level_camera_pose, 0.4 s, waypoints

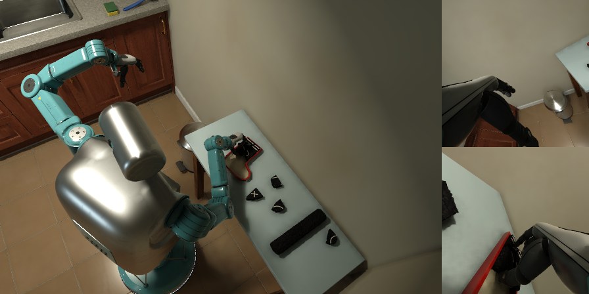R 177 1217 732, 46 89 -7, 58 -24 78, 42, tips 15 8 124, 15 85 126, 6 44 74. L -329 925 897, 0 100 0, -58 0 -82, 96, tips 15 12 123, 21 -106 124, 4 -106 125. Base. Camera 2055, 5 86 52, 100 -6 0
R544804433546589493558476578042t500500500i500500500m500500500 L418731474500600500442500418096t500500500i500500500m500500500 B500500500

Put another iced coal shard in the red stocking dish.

R546804435546589493558476578042
